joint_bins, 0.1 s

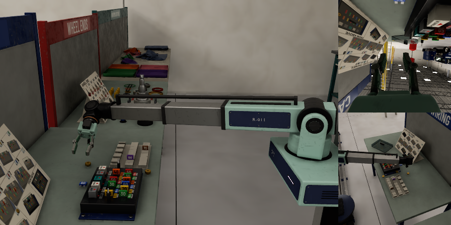R joints 20 84 222 223 61 -101 70, 911 -99 1004, 6 89 -45, -99 1 -11, 43. Torso joints 710. Base. Camera 556 1092 1578, 0 -95 -32, -100 -1 2

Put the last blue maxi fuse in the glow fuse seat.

128 123 131 131 129 128 128 114 128 128 128 128
